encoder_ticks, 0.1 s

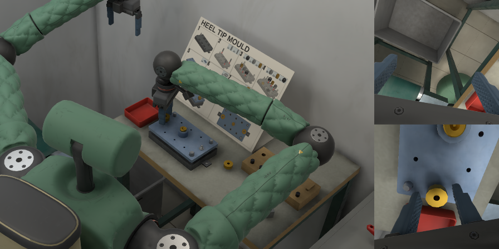R joints 95 18 -80 113 -82 98 -5, 591 128 71, 1 0 -100, -98 -19 -1, 45. L joints 94 57 -68 90 92 -115 35, 797 453 190, 0 0 -100, 0 -100 0, 110. Torso joints 453. Camera -594 -631 1283, 65 37 -66, 54 -84 6
3131,2247,1135,3329,1113,3168,1993,45,3122,2693,1271,3076,3100,738,2442,110,453

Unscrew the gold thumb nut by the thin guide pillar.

3137,2249,1128,3330,1114,3159,2174,45,3122,2693,1271,3076,3100,738,2442,110,453
